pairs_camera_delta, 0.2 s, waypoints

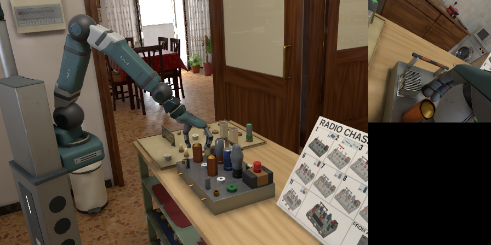R 51 84 1269, 8 94 32, 98 -1 -21, 49, tips 15 14 125, 21 78 126, 4 77 125. Base. Camera 1422, -8 -94 -32

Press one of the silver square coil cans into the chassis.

rotation rx=-0.1 ry=+0.0 rz=+0.0 grip=+1 thumb thumb_x=+0 thumb_y=+0 thumb_z=+0 index index_x=+0 index_y=+1 index_z=+0 middle middle_x=+0 middle_y=+2 middle_z=+0 | base forward=+0 left=+0 turn_left=+0.0
